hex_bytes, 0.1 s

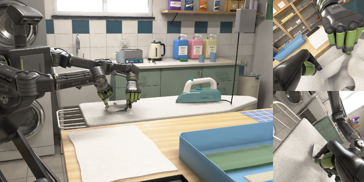R -150 407 1360, 28 95 16, -13 -13 98, 0, tips 15 39 125, 18 52 126, 7 45 63, -10 43 56, -22 42 51. L -37 420 1367, -7 97 -22, -13 21 97, 0, tips 7 -53 120, 20 -33 118, 7 -46 62, -10 -43 56, -22 -42 51. Camera 462, 0 24 97, 100 -1 0

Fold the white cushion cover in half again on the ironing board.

8027ED80A800800800FFF8008008008008008008008008008008008008008008007FE7F381C800800800FFF800800800800800800800800800800800800800800800
